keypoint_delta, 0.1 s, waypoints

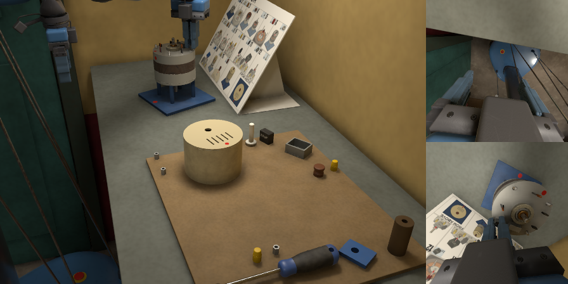R -63 380 1179, 0 100 0, -94 0 33, 9. L -404 429 1101, 0 100 0, 28 0 -96, 94. Base. Camera 1406, 0 51 86, 100 1 0

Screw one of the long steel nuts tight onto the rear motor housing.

R500500501507500498494500503 L500501500 B500500500
